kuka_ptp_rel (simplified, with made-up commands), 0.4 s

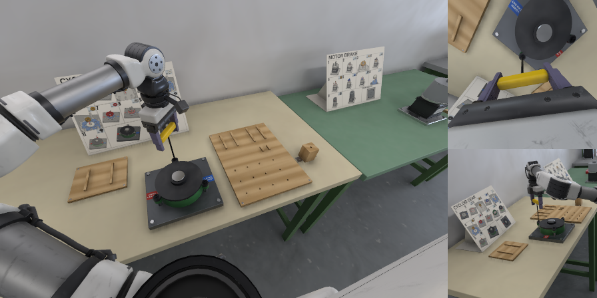R joints -56 110 80 107 68 94 74, 696 -6 162, -1 0 -100, -80 60 0, 84. Torso joints 604. Base. Camera 246 -28 534, 66 -24 -72, -34 -94 0

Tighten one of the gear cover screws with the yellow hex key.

PTP_REL {A1 0.00, A2 -0.14, A3 -0.06, A4 0.24, A5 0.26, A6 -0.03, A7 -50.12}
GRIP(74.2)
SET_torso({t1 0.8})
